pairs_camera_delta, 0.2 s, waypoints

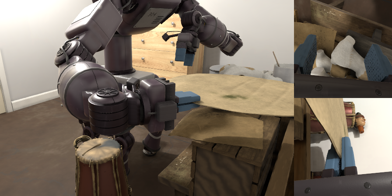R 91 3 490, 93 -13 34, -1 -94 -33, 2. L 155 -154 972, -17 98 -1, 53 10 84, 78. Camera 899, 0 -94 -33

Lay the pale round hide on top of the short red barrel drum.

R: position x=-44 y=-47 z=-18 rotation rx=+0.4 ry=-3.0 rz=-1.8 grip=-2 | L: position x=-6 y=-10 z=-62 rotation rx=-14.7 ry=-3.3 rz=+8.2 grip=-10
